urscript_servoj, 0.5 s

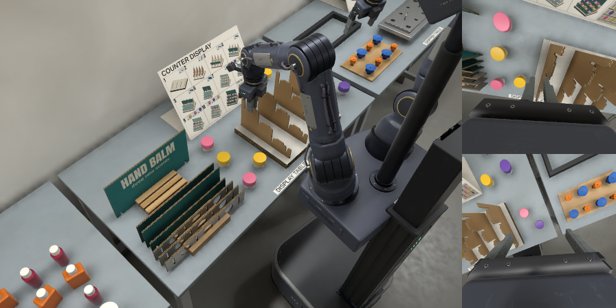R joints -2 4 -7 95 -21 69 6, 435 -337 329, 20 -3 -98, -15 -99 0, 110. L joints -34 26 -30 102 -8 57 27, 444 178 203, 0 -1 -100, 29 -96 1, 17. Torso joints 582. Base. Camera -310 854 1183, 50 -38 -78, -61 -79 0
servoj([-0.0270, 0.0620, -0.1238, 1.6505, -0.3663, 1.2031, 0.1094]) # right
rq_move(0) # right
servoj([-0.5857, 0.4572, -0.5313, 1.7815, -0.1317, 0.9960, 0.4626]) # left
rq_move(216) # left
set_torso([0.582])
set_base([0.000, 0.000, 0.0000])

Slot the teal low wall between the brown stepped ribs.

servoj([-0.4845, 0.3858, -0.6525, 1.8402, -0.0954, 0.9607, 0.6029]) # left
rq_move(223) # left
